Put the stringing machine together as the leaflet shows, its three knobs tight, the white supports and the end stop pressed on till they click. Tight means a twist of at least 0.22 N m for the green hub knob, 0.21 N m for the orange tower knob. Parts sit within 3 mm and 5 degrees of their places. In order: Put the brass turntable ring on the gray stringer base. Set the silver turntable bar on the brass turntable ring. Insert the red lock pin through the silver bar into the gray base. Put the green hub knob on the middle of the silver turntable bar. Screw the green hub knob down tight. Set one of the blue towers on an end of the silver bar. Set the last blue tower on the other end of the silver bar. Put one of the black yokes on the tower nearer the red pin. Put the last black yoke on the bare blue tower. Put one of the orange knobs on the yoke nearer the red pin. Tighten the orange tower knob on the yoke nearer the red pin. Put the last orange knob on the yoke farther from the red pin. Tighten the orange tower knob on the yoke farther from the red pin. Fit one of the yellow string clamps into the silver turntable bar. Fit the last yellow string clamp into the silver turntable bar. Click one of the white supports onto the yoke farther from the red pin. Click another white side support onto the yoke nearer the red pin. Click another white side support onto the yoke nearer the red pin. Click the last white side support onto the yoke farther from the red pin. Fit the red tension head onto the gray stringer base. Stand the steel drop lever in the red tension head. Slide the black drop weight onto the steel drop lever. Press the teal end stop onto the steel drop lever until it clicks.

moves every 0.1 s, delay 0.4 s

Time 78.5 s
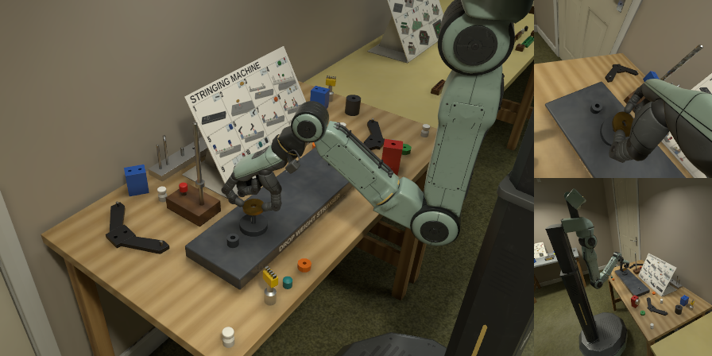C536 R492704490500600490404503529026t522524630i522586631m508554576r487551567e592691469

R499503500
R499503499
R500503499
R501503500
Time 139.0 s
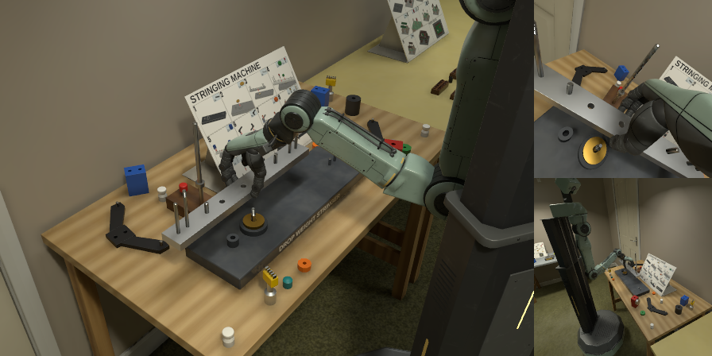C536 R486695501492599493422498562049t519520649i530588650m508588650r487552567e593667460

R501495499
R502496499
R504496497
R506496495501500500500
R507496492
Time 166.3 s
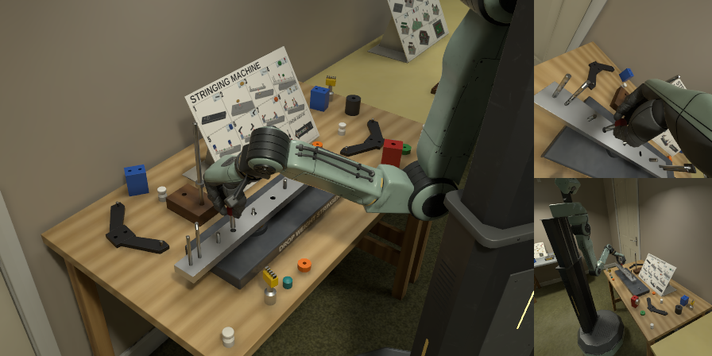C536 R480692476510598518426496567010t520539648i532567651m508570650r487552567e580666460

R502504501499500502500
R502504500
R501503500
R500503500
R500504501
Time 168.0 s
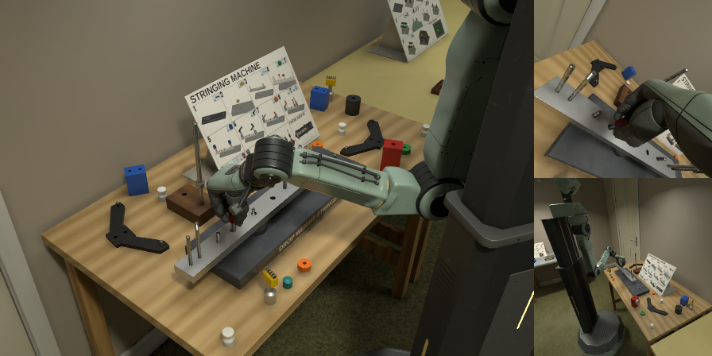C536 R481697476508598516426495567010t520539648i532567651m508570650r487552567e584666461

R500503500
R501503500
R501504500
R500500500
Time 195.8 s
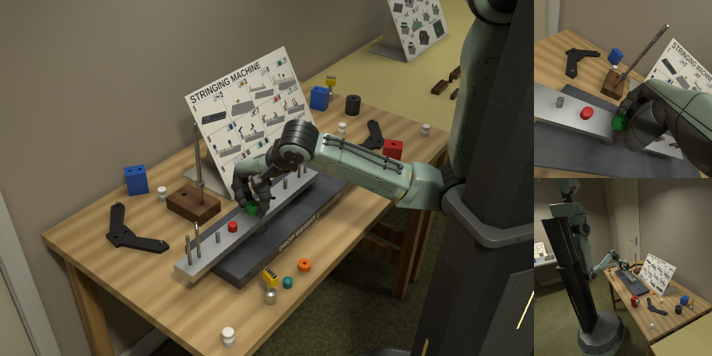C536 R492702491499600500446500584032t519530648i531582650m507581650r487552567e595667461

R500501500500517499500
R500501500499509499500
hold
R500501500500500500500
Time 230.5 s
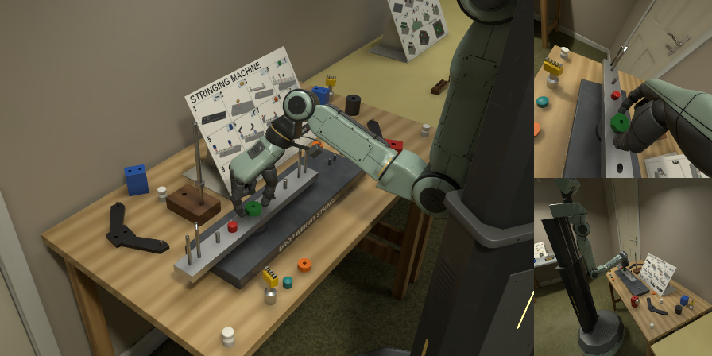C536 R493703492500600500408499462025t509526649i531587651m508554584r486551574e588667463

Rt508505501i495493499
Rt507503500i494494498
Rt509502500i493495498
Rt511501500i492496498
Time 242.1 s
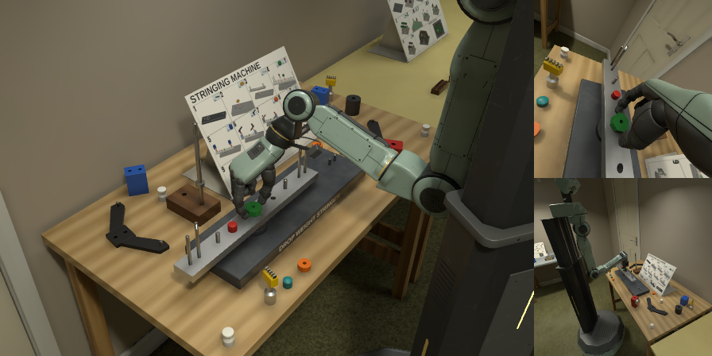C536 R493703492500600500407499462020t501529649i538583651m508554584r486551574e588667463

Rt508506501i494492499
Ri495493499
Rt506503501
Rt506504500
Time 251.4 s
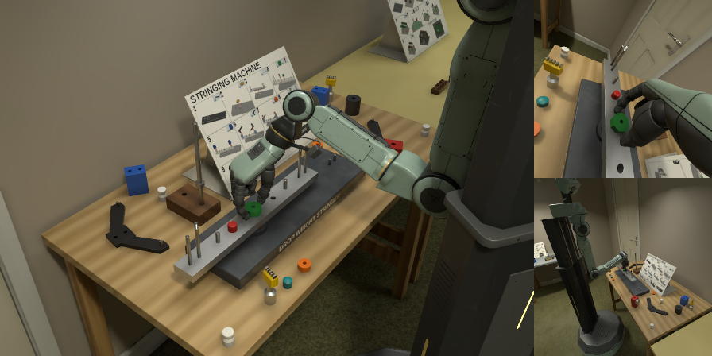C536 R493703492500600500408499462015t498533649i541580650m508553584r487550575e589667463

Rt508504500i494493498
Rt510503500i493494498
Rt511502499i491495497
Rt513502499i490495498
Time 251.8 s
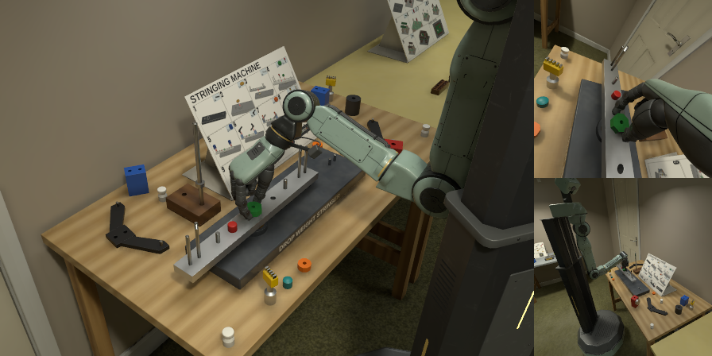C536 R492703491500600499408499462006t498540649i540577651m508553584r487550575e589667463

Rt514503499i490494498
Rt513505498i491493498
Rt512507498i493492498
Rt509508498i495491498
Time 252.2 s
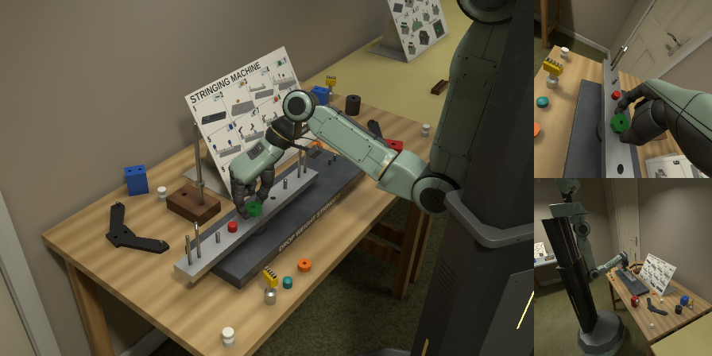C536 R492703491499600499408499462013t505535649i534581650m508553584r487550575e588667463

Rt504498500i497501500
Rt502495500i499504500
Rt499495500i501504500
Rt492498500i508501500
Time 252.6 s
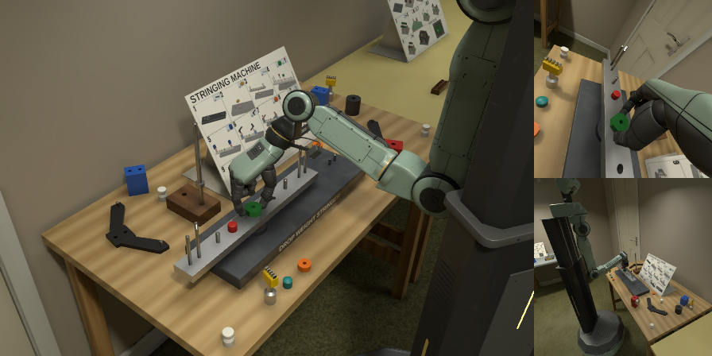C536 R492703492499600499408499462019t517530649i522584650m508553584r487550575e588667463

Rt483503500i515496500
Rt480509500i519491500
Rt485511499i514490499
Rt495511499i506491499
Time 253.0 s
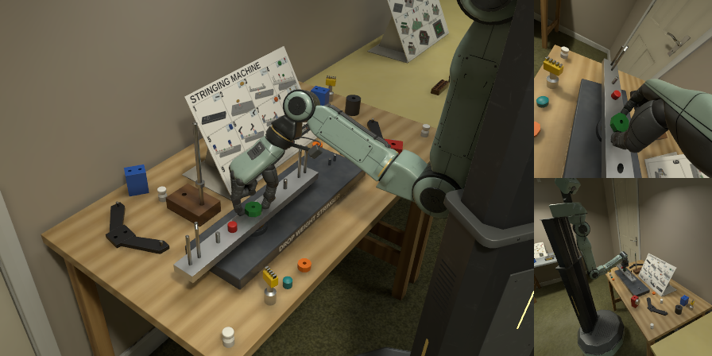C536 R493703492500600500408499462026t517525649i523588650m508553584r487550575e589667463

Rt503510500i497491499
Rt507510500i494490498
Rt508505501i494492499
Ri495494498
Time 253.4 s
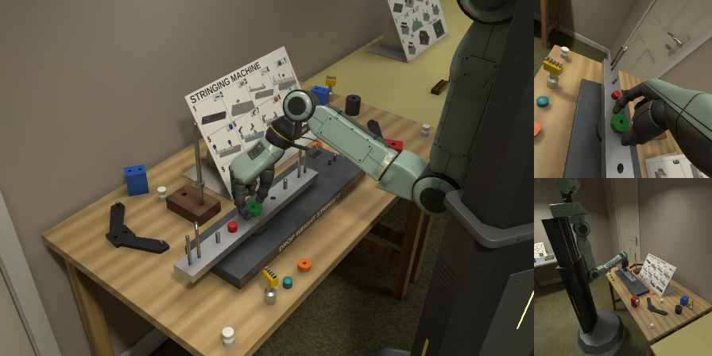C536 R493703492500600500408499462012t496535648i542579650m508553584r487550575e589667463

Rt509502500i494495498
Rt510502499i492495498
Rt512502499i490496498
Rt513503499i489495498
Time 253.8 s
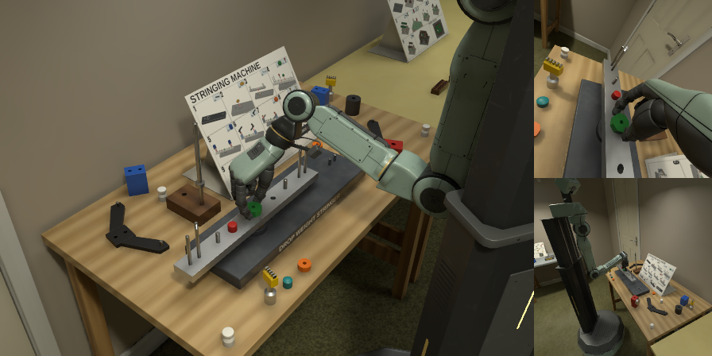C536 R493703491500600500408499462005t499540649i540576651m508553584r487550575e589667463

Rt514505498i490494498
Rt513507498i492493498
Rt511508498i494492498
Rt505499500i496500500
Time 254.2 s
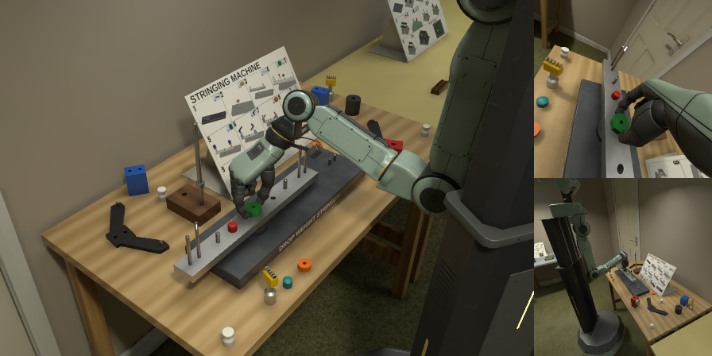C536 R492703491500600499408499462014t506534649i532581651m508553584r487550575e589667463

Rt502497500i498503500
Rt501496500i500504500
Rt496497500i505503500
Rt487501500i513499500
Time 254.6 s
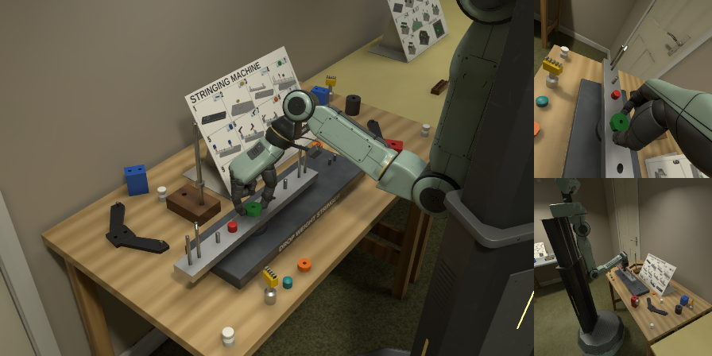C536 R492703492499600499408499462021t518529649i520584650m508553584r487550575e589667463

Rt481507500i519493500
Rt481511499i517490500
Rt491511499i509490499
Rt500510500i500491499
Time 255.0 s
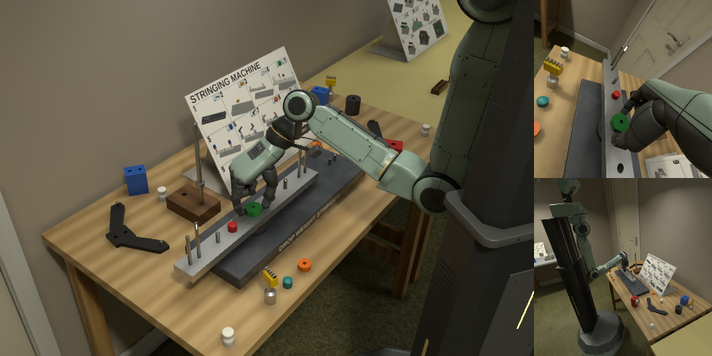C536 R493703492500600500408499462026t513525649i526588651m508553584r487550575e589667463

Rt507510500i495490498
Rt507509500i493490498
Rt508505500i494493498
Rt509503500i493494498
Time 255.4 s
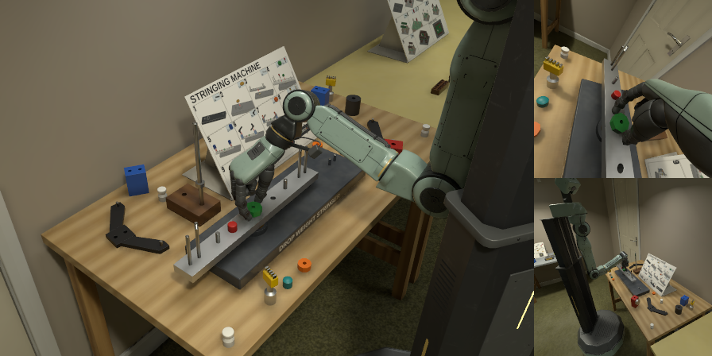C536 R493703492500600500408499462009t496537649i543577650m508553584r487550575e589667463

Rt510502500i492495498
Rt511502499i491495498
Rt512503499i490495498
Rt513504498i490494498
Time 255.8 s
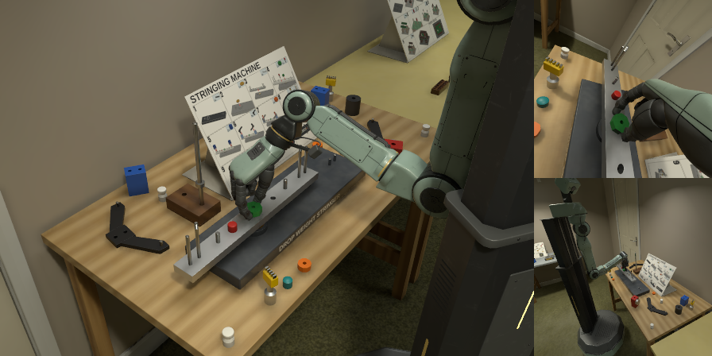C536 R493703491500600499408499462006t500539649i540577650m508553584r487550575e589667463

Rt513506498i491493498
Rt511507498i493492498
Rt508508498
Rt503497500i498502500
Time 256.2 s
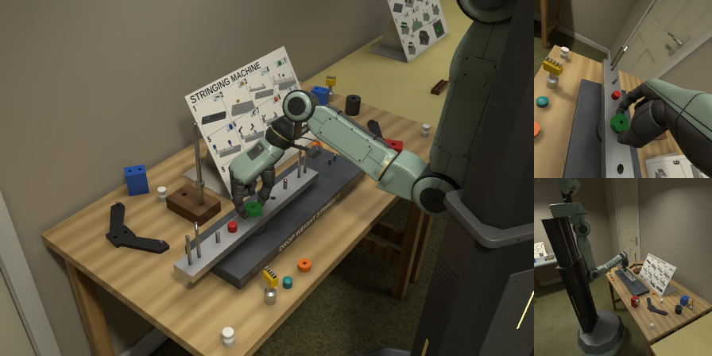C536 R492703492499600499408499462017t510532649i528583651m508553584r487550575e588667463

Rt501495500i499505500
R500500500t499496500i502504500
Rt490499500i509501500
Rt482504500i517495500
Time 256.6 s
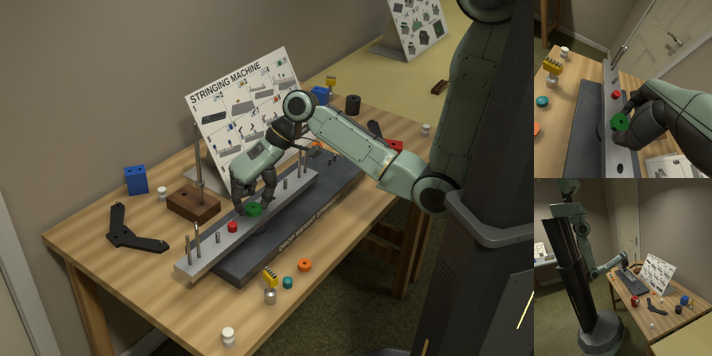C536 R492703492499600499408499462019t518530649i520584650m508553584r487550575e589667463

Rt480510500i519491500
Rt487511499i513490499
Rt497510499i503491499
Rt505510500i496491499
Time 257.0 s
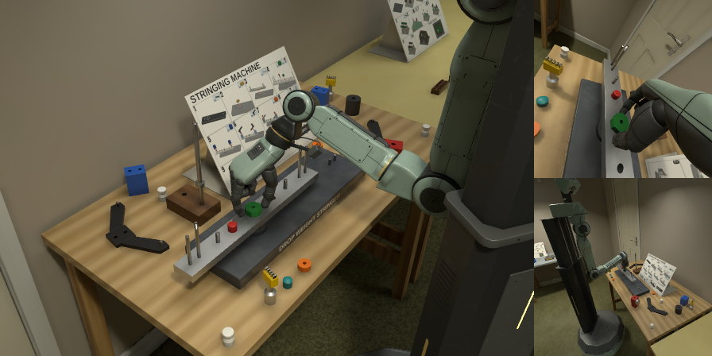C536 R492703492500600500408499462025t512526649i527588650m508553584r487550575e588667463

Rt508510500i494490498
Rt507505501i494492499
Rt508504500i494494498
Rt509503500i493495498
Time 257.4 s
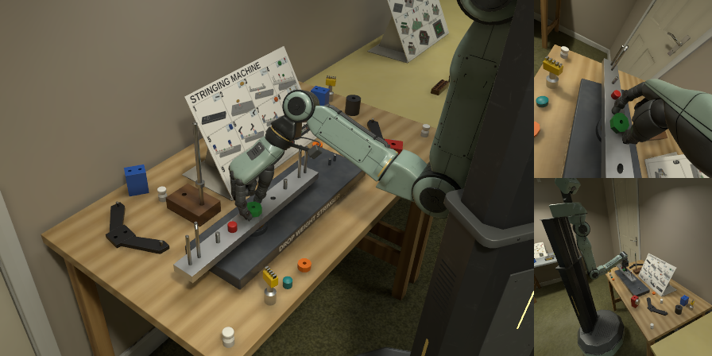C536 R492703492500600500408499462007t497538648i542577650m508553584r487550575e588667463

Rt511502499i492495497
Rt513502499i490495498
Rt515503499i490495498
Rt515504499i490494498
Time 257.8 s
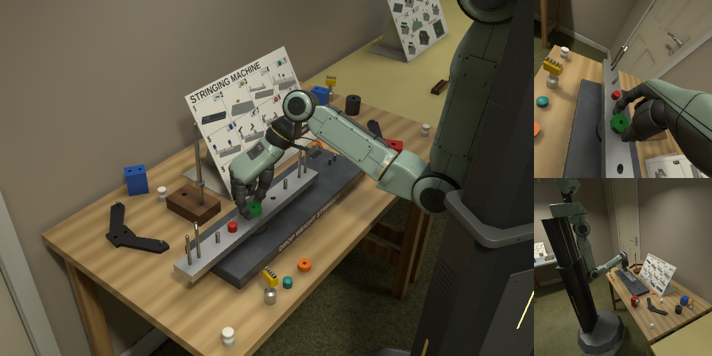C536 R492703491500600499408499462008t500538649i538578650m508553584r487550575e588667463

Rt515506499i492493498
Rt513507498i494492498
Rt507507498i497493498
Rt504501499i498499499
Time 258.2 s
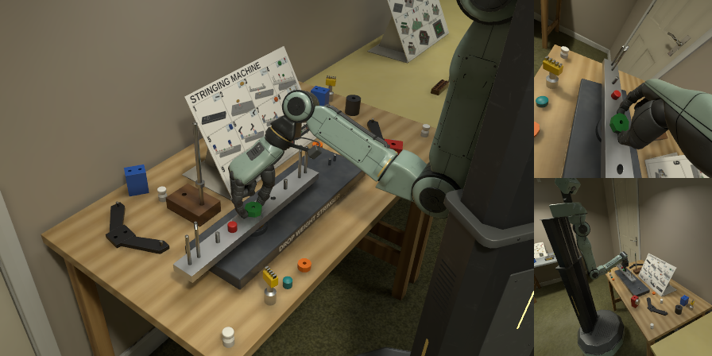C536 R492703492500600499408499462017t509532648i527583650m508553584r487550575e588667463

Rt503496500i498504500
Rt503495500i499504500
hold
hold
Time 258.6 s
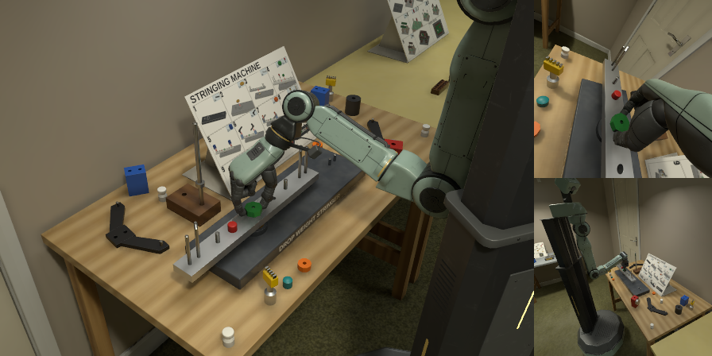C536 R492703491500600500408499462020t516529648i521584650m508553584r487550575e588667463

Ri500501500
Ri499500500
Ri500499500m500500501r500500501
Rm499500505r500499504
Rm500499504r500499505
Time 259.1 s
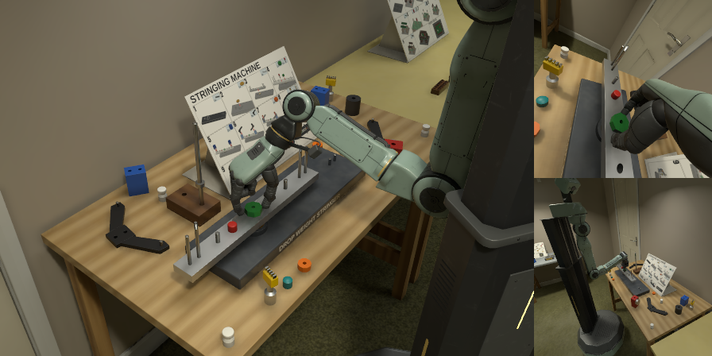C536 R492703492500600500408499462027t519525648i520589650m508553584r487550575e588667463

Rt500501500i500498500m500500503
R501500499500497500500t500505500i500495500
R501500498500494500500t500508500i500492500
R500500499500494500500t500510501i499500500
R500500499500495500500t501503500i501494499
Rt501513496i502484496m500500497r500500497
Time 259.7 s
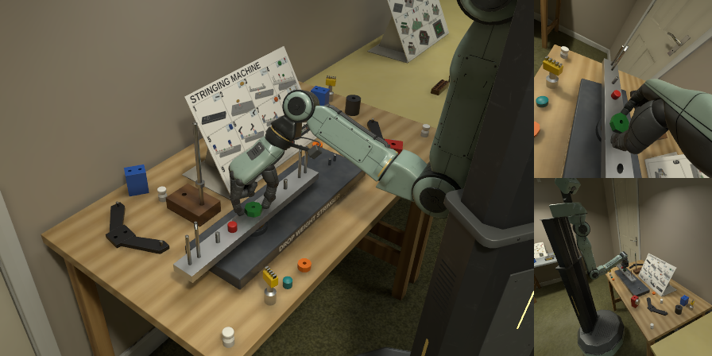C536 R492703492500600500408499462026t519525648i520588650m508552589r487549579e588667463

Rt502523492i504474492m500500496
Rt502525492i504474492m500500496r500500496
Rt503527492i505473492m500500496r500500497
R500499500500499500500i504473492m500500496r500500497
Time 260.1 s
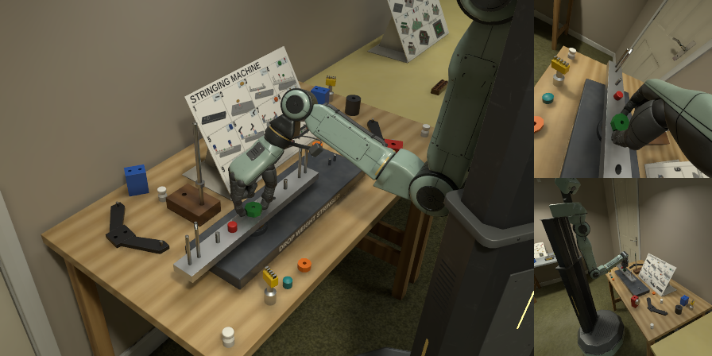C536 R493703491500600500411499454020t519529649i520585650m508553589r487549580e587667464

Rm500500496r500500497
Rm500500496r500501497
Rm500500496r500501497
hold
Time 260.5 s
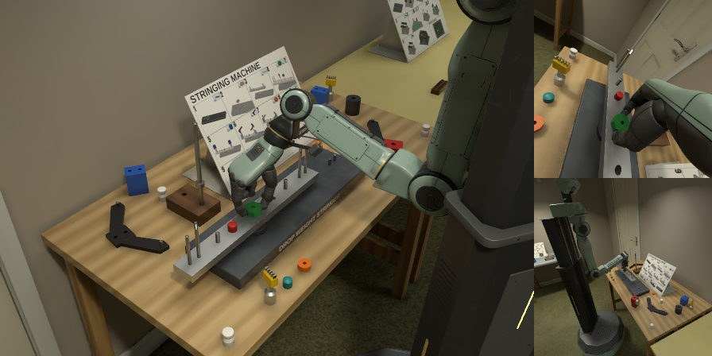C536 R493703491500600500411499454018t519530648i520583649m508553584r487549575e587667464

Rm500501497r500501497
hold
hold
Rr500501499
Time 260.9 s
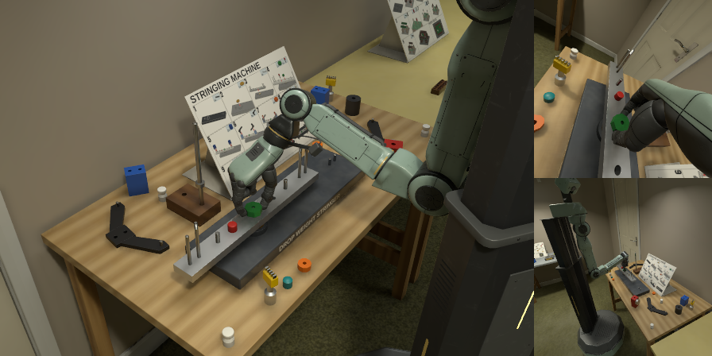C536 R493703491500600500412500453019t519530648i520583650m508553579r487550571e587667464

hold
hold
R501499499
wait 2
R500499499500503499500
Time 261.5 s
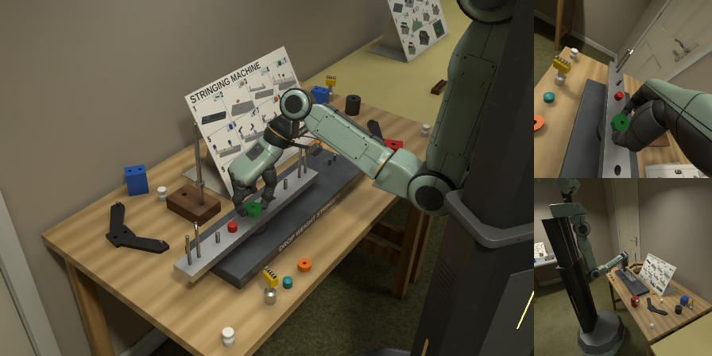C536 R493703491500600500412499453019t519530648i520583650m508554576r486552568e587667464

R500499500500505499500
R500499500500505500500
R501499500500505501500
R501499500500506500500
R500499500500506500500
R500499500500504500500
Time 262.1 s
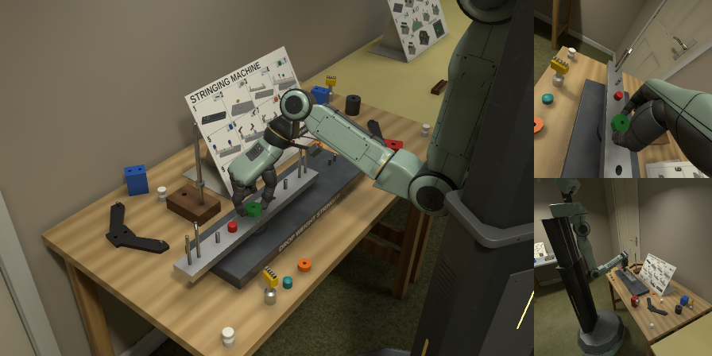C536 R493703491500600499410500457019t518530648i520583650m508554576r486552568e588667463

R500499501500503500500t507527492i504474492
R500499501500503500500
hold
R500499500500502500500
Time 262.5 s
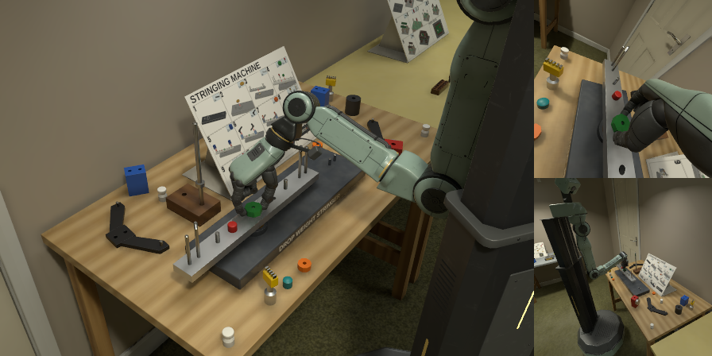C536 R493703491500600499407500464019t516530648i520583650m508554576r486552568e589667462

R500499500500503500500
hold
R500499500500503500500t508527492
hold
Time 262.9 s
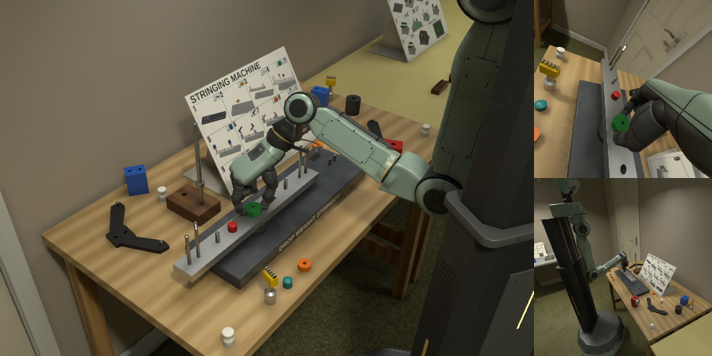C536 R493703491500600499406500467019t517530648i520583650m508554576r486552568e590667462

R500499500501502500500
R500499500501503500500
R500499500500503500500
R500499500500503500500
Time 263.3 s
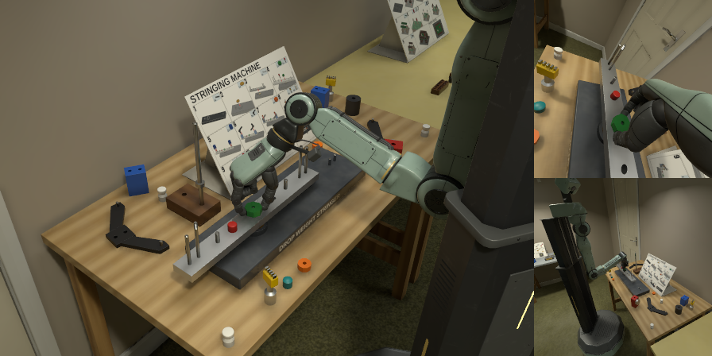C536 R493703491500600499405499470019t517530648i520583650m508554576r486552568e591667461

hold
R500499500500502500500t509528492
R500499500500503500500
R500499500500503500500
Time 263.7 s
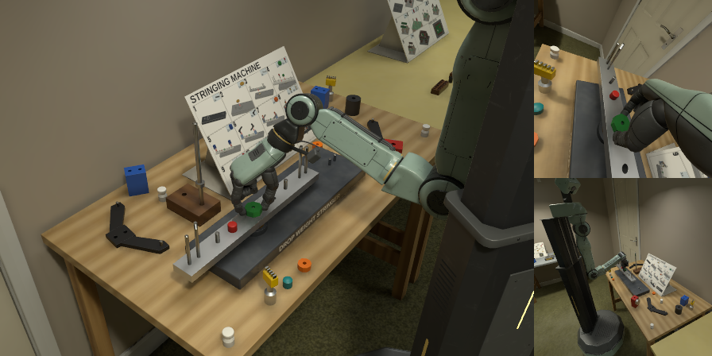C536 R493703491500600499404500472019t517530648i520583650m508554576r486552568e591667461

R500499500500503500500
hold
R500499500500503500500
hold
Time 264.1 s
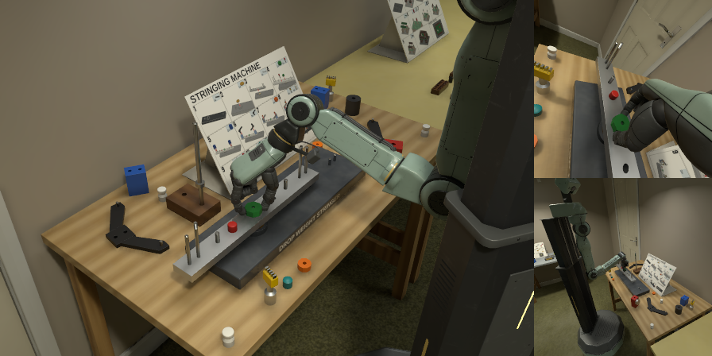C536 R493703491500600499403500475019t518530648i520583650m508554576r486552568e592667460

R501499500500503500500
hold
R500500500500499500500
hold
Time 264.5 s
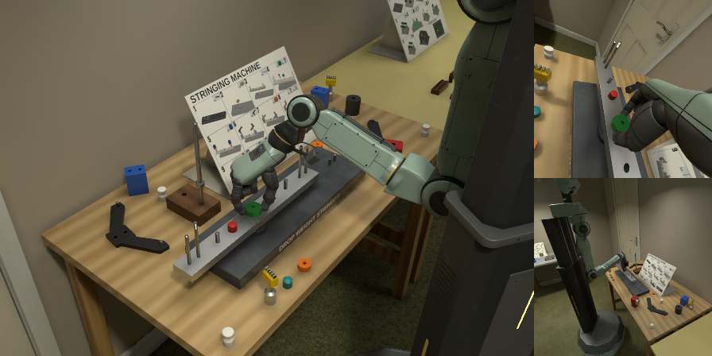C536 R493703491500600499403500477019t518530648i520583650m508554576r486552568e592667460

hold
hold
Rt509528492i504475493
hold
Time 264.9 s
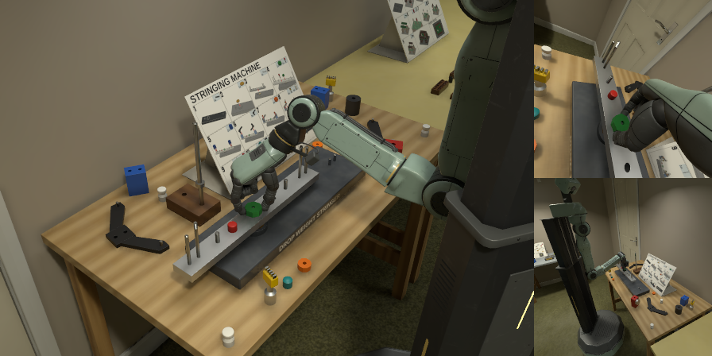C536 R493703491500600499402500478019t518530648i520583650m508554576r486552568e593667460

R500500500500502500500
R500500500500504500500
R500500499500504500500
R500500499500503500500
R501500499500503500500
R501500499500504500500
